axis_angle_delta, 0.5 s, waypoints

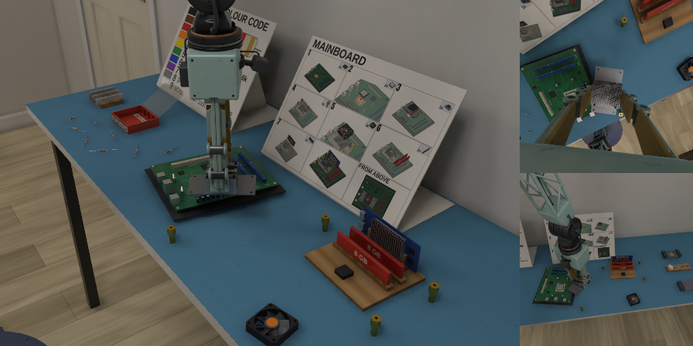R 546 -388 122, 0 -1 -100, -63 -78 1, 67. Camera 75 -1125 632, 52 68 -51, 79 -61 0

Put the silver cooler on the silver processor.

position: 2.7 10.8 -0.3; rotation: 0.02 0.00 1.00 26.6; gripper: 5.7
